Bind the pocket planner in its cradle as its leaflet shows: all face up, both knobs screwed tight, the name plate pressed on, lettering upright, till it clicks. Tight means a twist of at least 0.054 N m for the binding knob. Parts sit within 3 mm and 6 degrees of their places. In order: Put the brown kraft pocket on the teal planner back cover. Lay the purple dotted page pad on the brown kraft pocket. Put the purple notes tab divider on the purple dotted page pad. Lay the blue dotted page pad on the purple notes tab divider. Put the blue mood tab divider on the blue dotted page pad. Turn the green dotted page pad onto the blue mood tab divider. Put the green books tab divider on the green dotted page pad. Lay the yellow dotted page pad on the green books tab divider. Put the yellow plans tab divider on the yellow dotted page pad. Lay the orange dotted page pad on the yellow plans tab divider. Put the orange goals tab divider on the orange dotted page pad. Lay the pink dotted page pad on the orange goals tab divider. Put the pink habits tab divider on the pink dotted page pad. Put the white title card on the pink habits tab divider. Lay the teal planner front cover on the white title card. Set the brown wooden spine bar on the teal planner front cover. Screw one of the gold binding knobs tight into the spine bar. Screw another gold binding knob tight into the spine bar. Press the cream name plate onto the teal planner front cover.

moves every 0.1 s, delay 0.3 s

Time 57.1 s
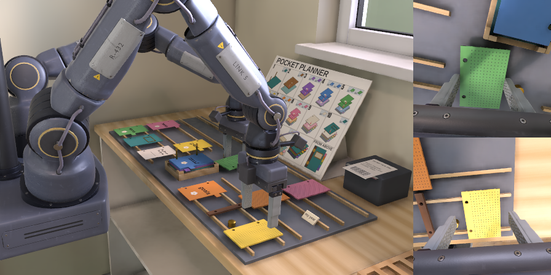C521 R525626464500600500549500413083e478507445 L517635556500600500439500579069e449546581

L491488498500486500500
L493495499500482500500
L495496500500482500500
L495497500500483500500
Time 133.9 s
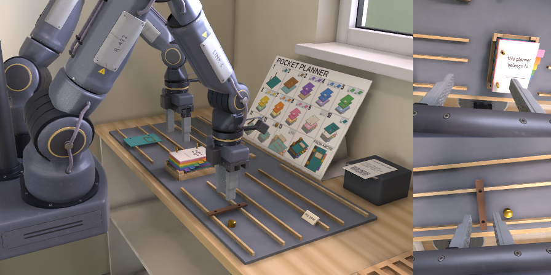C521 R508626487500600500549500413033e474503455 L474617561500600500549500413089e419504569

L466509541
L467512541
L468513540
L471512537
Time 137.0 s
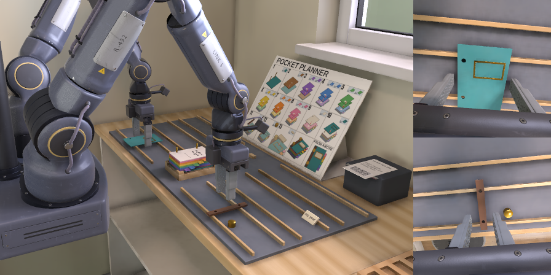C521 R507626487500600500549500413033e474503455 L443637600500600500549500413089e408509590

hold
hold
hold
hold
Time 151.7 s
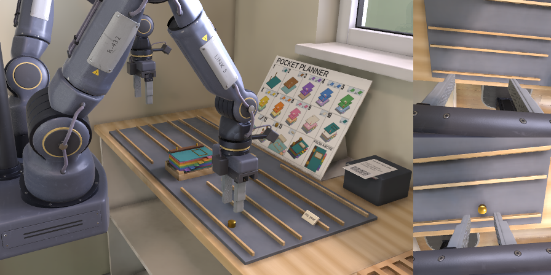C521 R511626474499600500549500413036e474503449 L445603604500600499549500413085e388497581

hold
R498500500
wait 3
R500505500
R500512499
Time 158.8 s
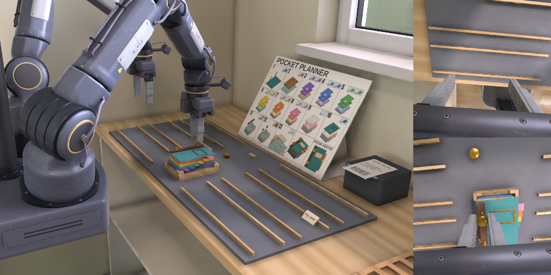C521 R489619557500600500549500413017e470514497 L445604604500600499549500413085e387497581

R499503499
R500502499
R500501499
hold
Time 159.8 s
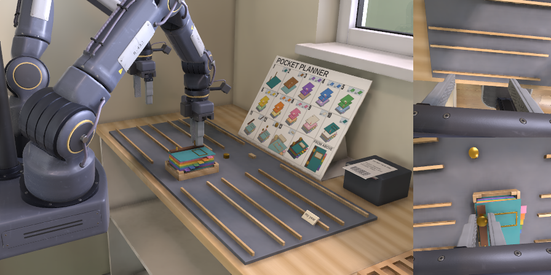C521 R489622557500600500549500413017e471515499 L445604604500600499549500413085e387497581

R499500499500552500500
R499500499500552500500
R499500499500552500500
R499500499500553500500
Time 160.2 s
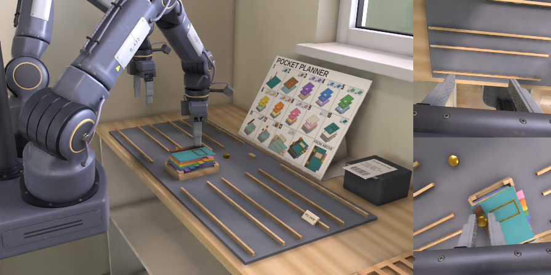C521 R489622557500600500503500400017e466514501 L445604604500600499549500413085e387497581

R500500499500552500500
R500499499500553499500e485500510
R500499499500553499500
R500499499500552500500
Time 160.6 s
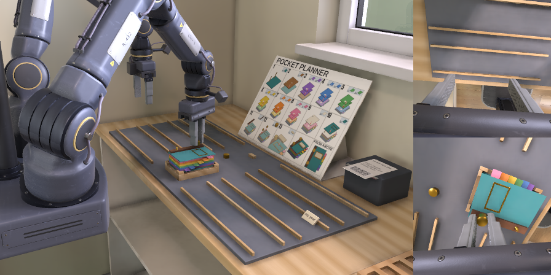C521 R489622558499600500435499424017e459513505 L445604604500600499549500413085e387497581

R499499499500553500500
R499499499500553499500
R499500499500550500514e476507516
R500499499500532500510
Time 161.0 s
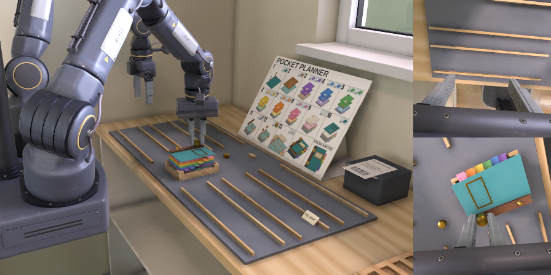C521 R489622558499600500401499489017e453513509 L445604604500600499549500413085e387497581

hold
hold
hold
hold
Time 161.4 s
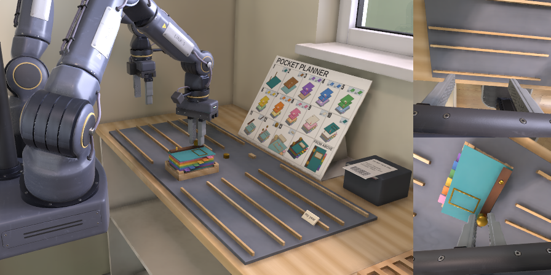C521 R489622557500600500413499549017e445515515 L445604604500600499549500413085e387497581

hold
hold
hold
hold
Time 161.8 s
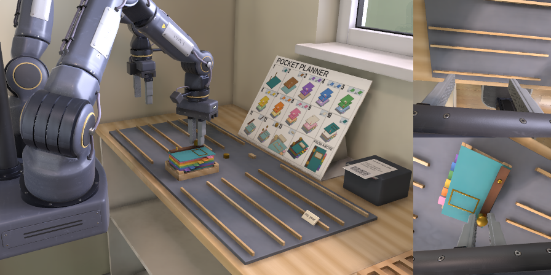C521 R489622558500600500415500553017e444515515 L445604604500600499549500413085e387497581

R499500499500496500500
R499500499500477500500
R500499499500456500500
R500499498500446500500
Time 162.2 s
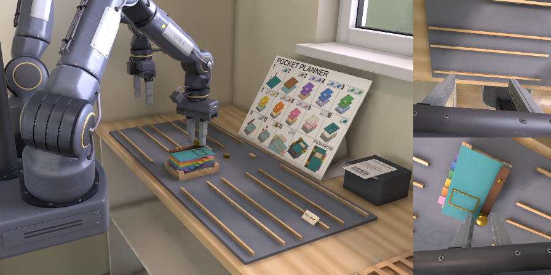C521 R489622558500600500415500553027e444515515 L445604604500600499549500413085e387497581

R500499498501443500500
R499499499501441500500
R500499499500443500500
R500500499500443500500
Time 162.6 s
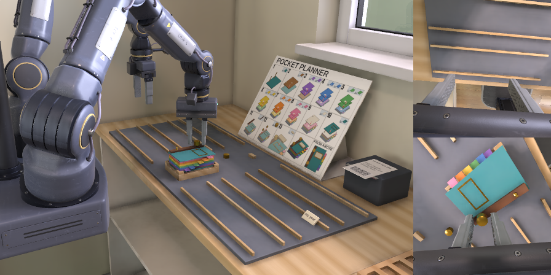C521 R489622558500600500400500493027e449513512 L445604604500600499549500413085e387497581

R500500499500443500500
R499499498500443500500
R499499499500442500500
R500499499500443500500
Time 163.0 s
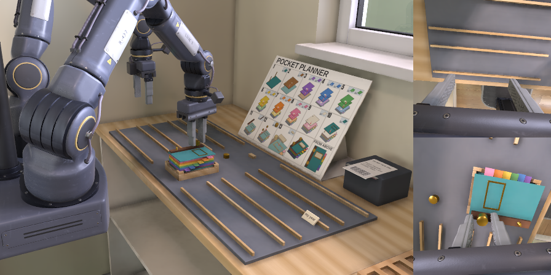C521 R489622558500600500437500422027e457512507 L445604604500600499549500413085e387497581

R500500499500442500500
R500499498500441500500
R499500498500442500500
R500499499500442500500
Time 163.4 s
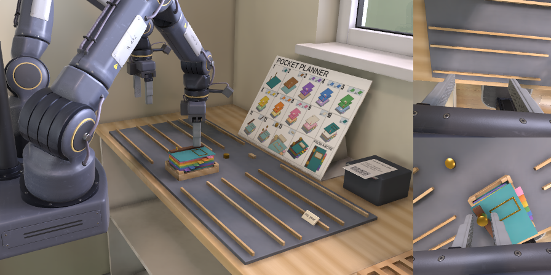C521 R489622558500600500504500400027e465513502 L445604604500600499549500413085e387497581

R500499499500442500500
R500499499500443500500
R499500499500443500500
R499500499500443500500
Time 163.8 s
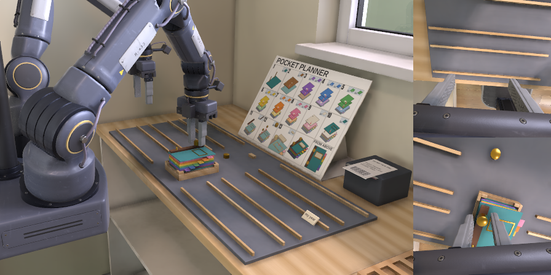C521 R489622558500600500584500445027e472515498 L445604604500600499549500413085e387497581

R499500499500442500500
R500500499500443500500
R500499499500443500500
R500499499500442500500
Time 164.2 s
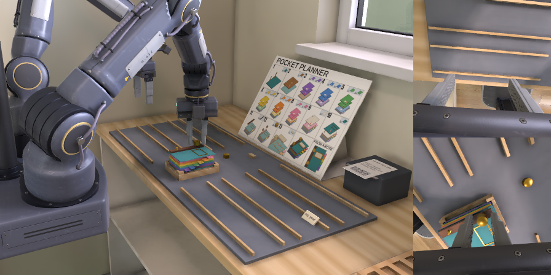C521 R489622558500600500597500525027e479518494 L445604604500600499549500413085e387497581

R499499499500442500500
R499500499500442500500
R499500499500442500500
R500500499500443500500e514514493
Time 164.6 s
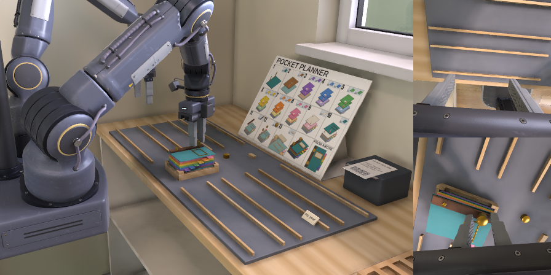C521 R489622557500600500557500582027e485522491 L445604604500600499549500413085e387497581

R500499499500443500500
R499499499500442500500
R499499500501446500500
R499500499501465500500
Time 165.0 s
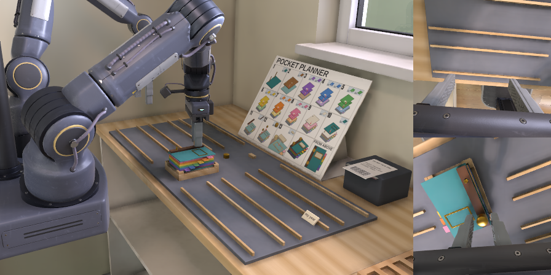C521 R489622557500600500467500595027e490527488 L445604604500600499549500413085e387497581

R500500499500487500500
hold
R499499499500500500482
hold
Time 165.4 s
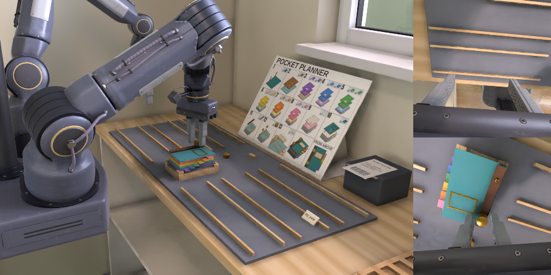C521 R489622557500600500419500558027e494531486 L445604604500600499549500413085e387497581

hold
hold
hold
hold
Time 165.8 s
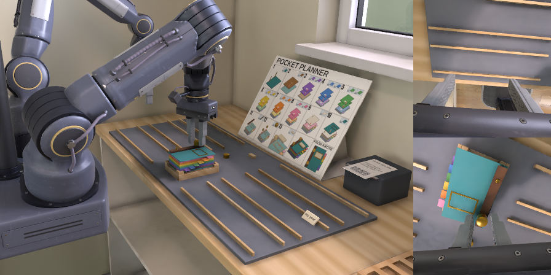C521 R489622557500600500418500558027e494531486 L445604604500600499549500413085e387497581

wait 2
R500500499500523500500
R500500499500546500500
R500500499500557500500
R500500499500558500500e491491505
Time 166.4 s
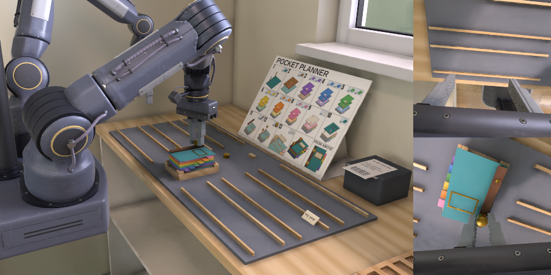C521 R489622557500600500418500558017e494531486 L445604604500600499549500413085e387497581

R500500499500558500500
R500500499500557500500
R500500499500558499500
R500500499500559499500
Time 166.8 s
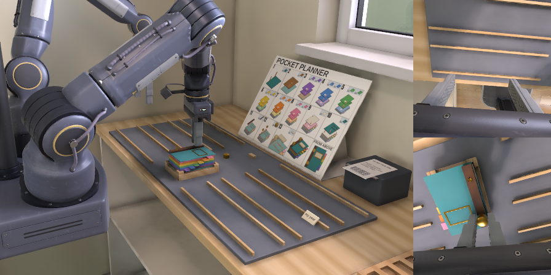C521 R489622558500600500478500598017e490527488 L445604604500600499549500413085e387497581

R500500499500557500500
R499500499500557500500
R499500499500559500500
R499500499500559500500
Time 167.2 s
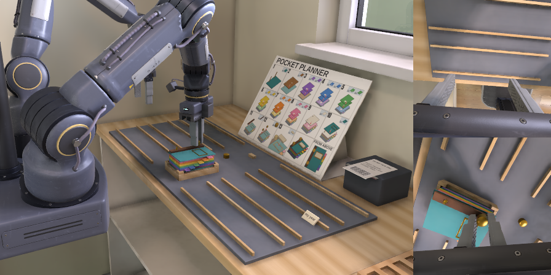C521 R489622558500600500548500588017e485522491 L445604604500600499549500413085e387497581

R499500498500557500500
R499500498500558500500
R499500498500558500500
R499500499500557500500e488496509
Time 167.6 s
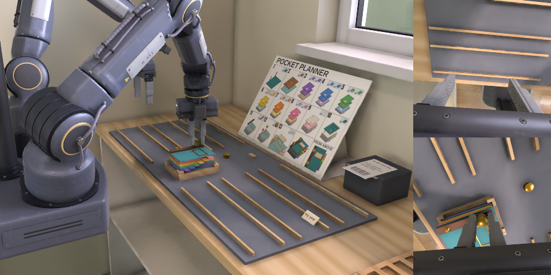C521 R489622558500600500599500514017e478518494 L445604604500600499549500413085e387497581

R499500499500558500500
R499500499500557500500
R499500499500559500500
R499500499500557500500
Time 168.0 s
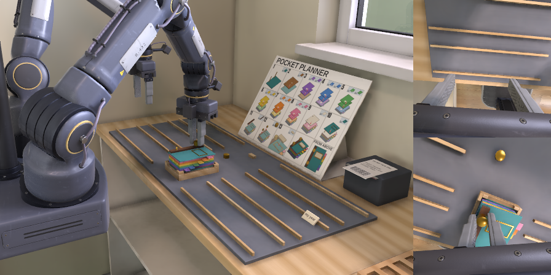C521 R489622557500600500577500436017e472515498 L445604604500600499549500413085e387497581

R499500499500558500500
R500500499500558500500
R500500500500558500500
R500500500500557500500
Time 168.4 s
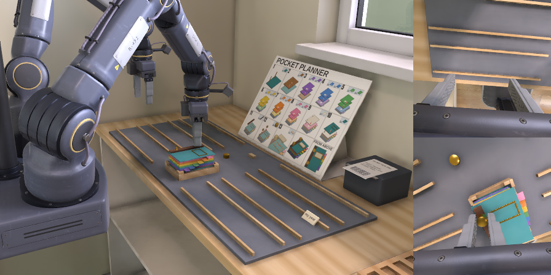C521 R489622557500600500505500400017e465513502 L445604604500600499549500413085e387497581

R500500500500559500500
R500500500500558499500
R500500500500558499500
R500500500500558499500
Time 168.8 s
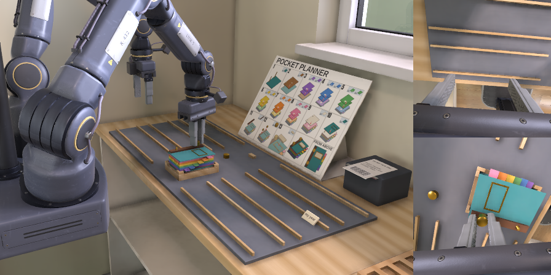C521 R489622557499600500430499429017e457513507 L445604604500600499549500413085e387497581

R500500500501557499500
R500500500501553499514
R500500500500534500510
R500500500500513500500
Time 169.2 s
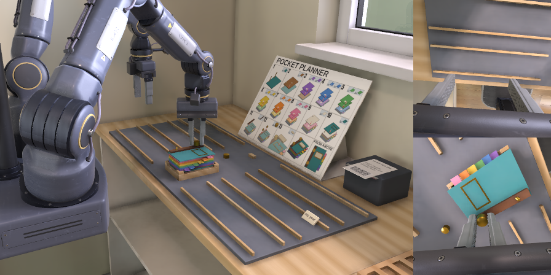C521 R489622557499600499400499505017e449514512 L445604604500600499549500413085e387497581

hold
hold
R500499498
R500499498500496500500
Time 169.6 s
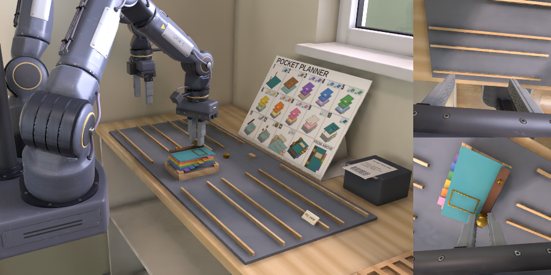C521 R489622558500600500415500553022e444515515 L445604604500600499549500413085e387497581

R500499498500477500500
R499499499500456500500
R500499499501444500500
R500499499501441500500
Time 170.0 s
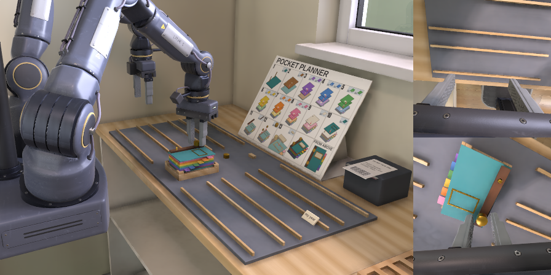C521 R489622558500600500414500551027e444515515 L445604604500600499549500413085e387497581

R500500498500443500500
R499500499500443500500
R500499499500442500500
R500499499500442500500
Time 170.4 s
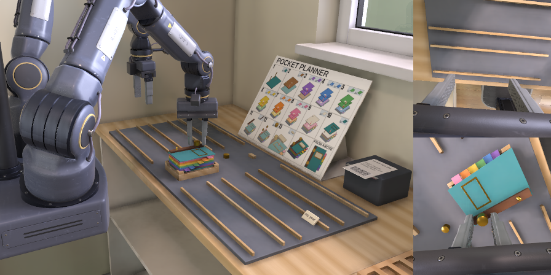C521 R489622558500600500401500483027e451513511 L445604604500600499549500413085e387497581

R500499499500443500500
R499499499500441500500
R499499499500442500500
R499500498500442501500
